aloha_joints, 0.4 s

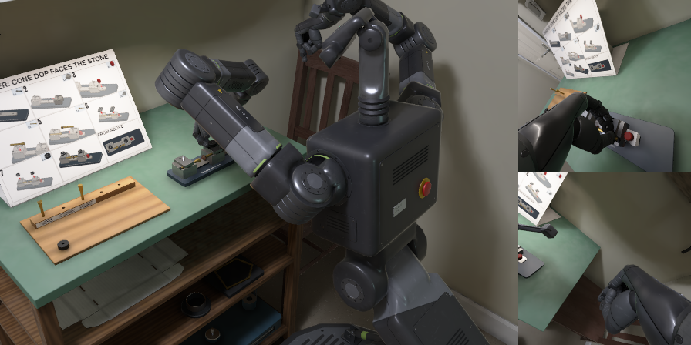R joints 122 56 -65 117 -92 105 -122, 431 -235 253, 0 0 -100, 100 0 0, 0, tips 22 44 80, 18 48 125, 6 44 75, -10 40 66, -22 38 59. L joints 133 13 -116 103 89 -90 128, 501 65 73, -1 0 -100, -71 -70 0, 18, tips 16 -29 124, 24 -62 125, 6 -62 125, -10 -41 57, -21 -40 52. Torso joints 181. Camera -457 897 810, 57 -61 -55, -72 -69 2
[2.314, 0.220, -2.019, 1.793, 1.557, -1.572, 2.226, 0.18, 0.016, -0.029, 0.124, 0.024, -0.062, 0.125, 0.006, -0.062, 0.125, -0.010, -0.041, 0.057, -0.021, -0.040, 0.052, 2.135, 0.985, -1.140, 2.037, -1.598, 1.833, -2.127, 0.00, 0.022, 0.044, 0.080, 0.018, 0.048, 0.125, 0.006, 0.044, 0.075, -0.010, 0.040, 0.066, -0.022, 0.038, 0.059, 0.181]

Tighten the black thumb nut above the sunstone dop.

[2.315, 0.511, -2.002, 2.018, 1.298, -1.135, 1.506, 0.03, 0.015, -0.042, 0.120, 0.023, -0.056, 0.123, 0.006, -0.057, 0.123, -0.011, -0.042, 0.057, -0.021, -0.041, 0.051, 2.141, 0.984, -1.137, 2.033, -1.595, 1.838, -2.129, 0.00, 0.021, 0.044, 0.081, 0.017, 0.048, 0.124, 0.006, 0.043, 0.075, -0.010, 0.040, 0.067, -0.022, 0.038, 0.059, 0.179]
